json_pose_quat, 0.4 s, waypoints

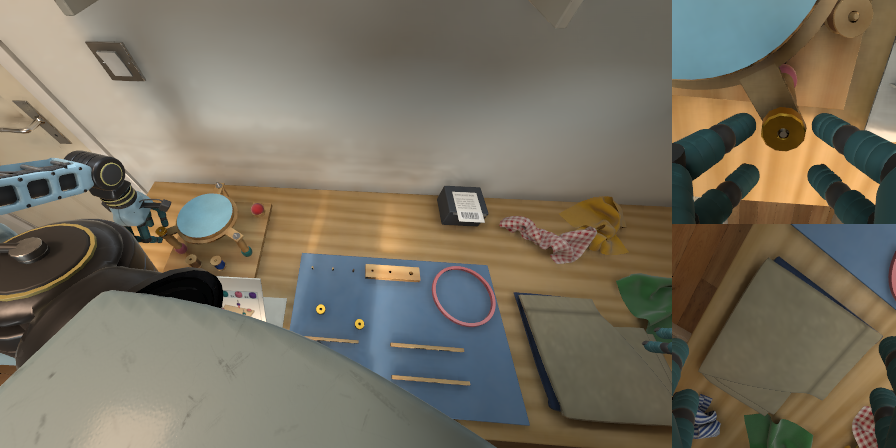R 378 -439 283, 0 0 -100, 50 87 0, 112, tips 19 -66 131, 19 66 131, -19 66 131, -19 -66 131. L 186 623 139, -5 7 -100, -86 -51 1, 33, tips 19 24 131, 19 -25 131, -19 -24 131, -19 24 131. Base. Head 29 57. Camera 112 34 715, 47 26 -84, 48 -88 0
{"right": {"position": [0.378, -0.439, 0.283], "rotation": [0.001, 0.257, 0.966, 0.002], "gripper": 0.112, "thumb": [0.019, -0.066, 0.131], "index": [0.019, 0.066, 0.131], "middle": [-0.019, 0.066, 0.131], "ring": [-0.019, -0.066, 0.131]}, "left": {"position": [0.186, 0.623, 0.139], "rotation": [0.019, -0.869, 0.493, 0.041], "gripper": 0.033, "thumb": [0.019, 0.024, 0.131], "index": [0.019, -0.025, 0.131], "middle": [-0.019, -0.024, 0.131], "ring": [-0.019, 0.024, 0.131]}, "base": [0.000, 0.000, 0.000], "head": [0.500, 1.000]}

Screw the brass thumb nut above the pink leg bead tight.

{"right": {"position": [0.377, -0.439, 0.283]}, "left": {"position": [0.180, 0.616, 0.139], "rotation": [0.011, -0.970, 0.238, 0.042]}, "head": [0.499, 0.998]}
